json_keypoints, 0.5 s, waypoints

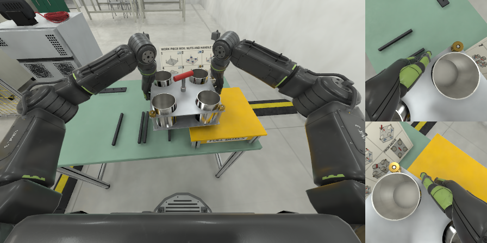R 605 -98 219, 15 61 -78, 27 -78 -56, 0, tips 64 96 80, 23 80 104, 4 84 111, -13 79 106, -32 69 91. L 579 98 223, 30 -56 -77, -6 -82 57, 0, tips 64 -96 80, 23 -80 104, 5 -84 111, -13 -79 106, -32 -68 91. Base. Head 0 52. Camera 109 0 585, 61 0 -79, 0 -100 0
{"right": {"points": [587.4, -171.4, 312.2, 602.2, -90.1, 224.6, 607.5, -105.7, 213.3], "thumb": [64.4, 95.6, 80.0], "index": [23.4, 80.3, 104.3], "middle": [4.4, 84.0, 111.5], "ring": [-13.2, 78.5, 106.1], "little": [-31.5, 68.5, 90.8]}, "left": {"points": [543.1, 164.9, 316.3, 578.7, 89.9, 229.1, 579.9, 106.3, 217.8], "thumb": [64.0, -95.8, 79.5], "index": [22.6, -80.3, 104.5], "middle": [4.8, -83.9, 111.1], "ring": [-13.5, -78.6, 105.9], "little": [-32.1, -68.2, 91.2]}, "base": [0.0, 0.0, 0.000], "head": [-0.001, 0.902]}

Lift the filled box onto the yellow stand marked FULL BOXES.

{"right": {"points": [584.6, -280.3, 322.1, 600.8, -202.3, 231.8, 605.8, -218.4, 221.0], "thumb": [64.8, 95.5, 79.6], "index": [22.4, 74.3, 101.4], "middle": [4.4, 83.8, 111.5], "ring": [-13.5, 77.8, 106.0], "little": [-30.3, 62.6, 87.2]}, "left": {"points": [546.4, 53.0, 324.6, 579.5, -20.8, 235.3, 580.7, -4.1, 224.2], "index": [23.6, -74.3, 102.4], "middle": [4.8, -84.7, 111.5], "ring": [-13.4, -78.5, 105.9], "little": [-30.7, -60.5, 87.7]}}
